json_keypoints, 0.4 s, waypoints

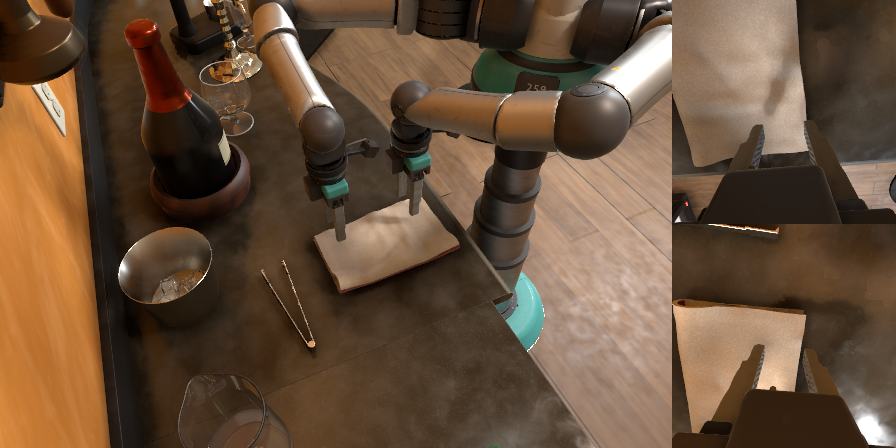R 314 -282 46, 0 1 -100, -70 -72 -1, 41. L 209 -174 46, 0 -1 -100, -70 -71 0, 42. Camera 844 13 773, -56 -31 -77, -39 92 -8
{"right": {"points": [313.2, -282.5, 165.6, 334.7, -259.9, 45.8, 292.4, -303.3, 45.4]}, "left": {"points": [208.8, -173.6, 165.8, 187.1, -196.3, 45.9, 230.4, -152.5, 45.6]}}

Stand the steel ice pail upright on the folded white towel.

{"right": {"points": [325.8, -295.2, 216.2, 348.7, -272.8, 96.2, 306.6, -321.2, 96.3]}, "left": {"points": [208.8, -157.5, 213.0, 186.3, -181.1, 93.1, 231.5, -135.4, 92.9]}}
